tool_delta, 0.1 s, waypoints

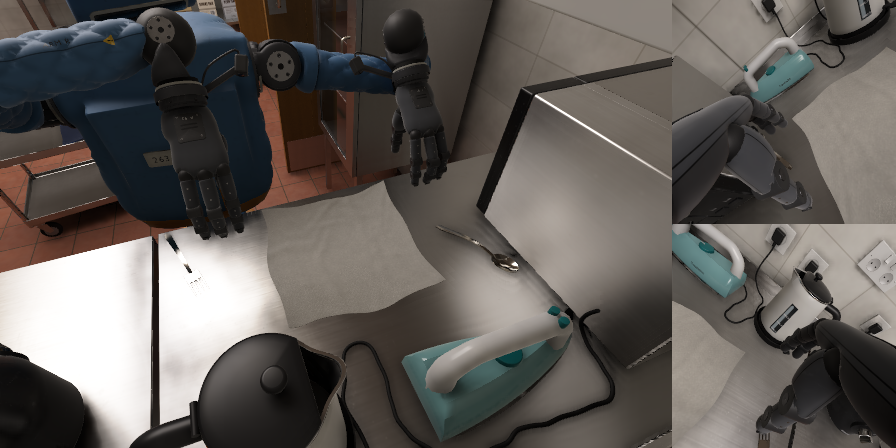R -170 350 384, 0 100 -1, 33 -1 -94, 89, tips 17 -5 124, 28 99 125, 6 102 125, -17 101 121. L 133 400 549, 0 100 0, -33 0 94, 90, tips 17 5 124, 28 -99 125, 6 -102 125, -17 -101 121. Camera 553, -1 72 69, 100 1 0

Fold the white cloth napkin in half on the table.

R538481590501500499488t500505500i500493500m500491500r500493500 L516485560500500499488t500495500i500507500m500508500r500506500
